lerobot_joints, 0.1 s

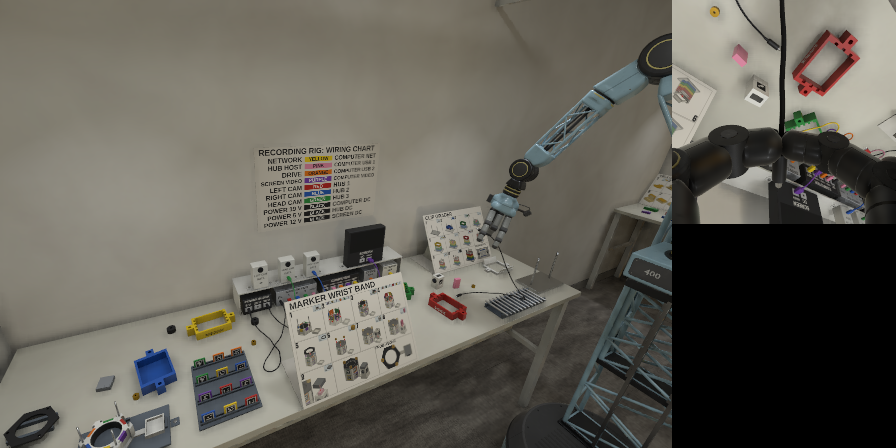R joints 96 28 24 124 3 19 -120, 257 -543 1118, 25 -13 -96, 74 66 10, 0, tips 0 -13 158, 30 94 176, 0 7 160, -30 94 176. Torso joints 692. Base. Camera 1365 240 1636, -43 -82 -39, -89 45 5
{"j1.pos": 96.4, "j2.pos": 27.9, "j3.pos": 24.1, "j4.pos": 124.5, "j5.pos": 3.3, "j6.pos": 18.6, "j7.pos": -119.8, "grip.pos": 0, "thumb_x.pos": 0.0, "thumb_y.pos": -13.0, "thumb_z.pos": 157.6, "index_x.pos": 30.3, "index_y.pos": 94.5, "index_z.pos": 176.2, "middle_x.pos": 0.0, "middle_y.pos": 7.1, "middle_z.pos": 159.9, "ring_x.pos": -30.3, "ring_y.pos": 94.5, "ring_z.pos": 176.1, "t1.pos": 691.8, "forward.pos": 0.0, "left.pos": 0.0, "turn_left.pos": 0.0}

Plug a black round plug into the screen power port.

{"j1.pos": 96.9, "j2.pos": 20.8, "j3.pos": 24.6, "j4.pos": 124.0, "j5.pos": 6.5, "j6.pos": 23.4, "j7.pos": -114.9, "grip.pos": 0, "thumb_x.pos": 0.0, "thumb_y.pos": -6.1, "thumb_z.pos": 153.4, "index_x.pos": 30.3, "index_y.pos": 95.2, "index_z.pos": 176.2, "middle_x.pos": 0.0, "middle_y.pos": -3.6, "middle_z.pos": 153.8, "ring_x.pos": -30.3, "ring_y.pos": 95.3, "ring_z.pos": 176.2, "t1.pos": 691.8, "forward.pos": -0.2, "left.pos": 0.0, "turn_left.pos": 0.0}
